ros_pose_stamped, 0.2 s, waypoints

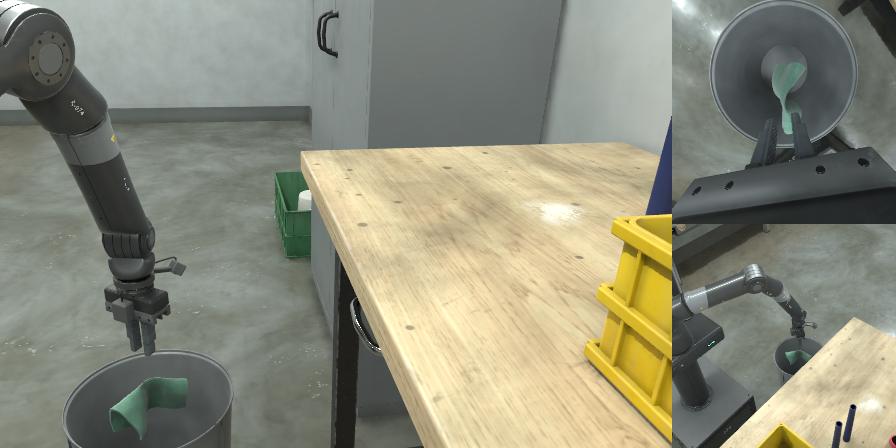R 330 562 542, 0 0 -100, 82 -58 0, 22. Camera 508 -379 1164, 18 91 -38, 98 -19 2
pose: {position: {x: 0.3304, y: 0.5618, z: 0.5417}, orientation: {x: -0.888, y: -0.459, z: 0.000, w: 0.002}}
gripper: {position: 0.0219}

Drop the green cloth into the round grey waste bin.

pose: {position: {x: 0.3299, y: 0.5624, z: 0.5674}, orientation: {x: -0.888, y: -0.460, z: 0.001, w: 0.002}}
gripper: {position: 0.0799}
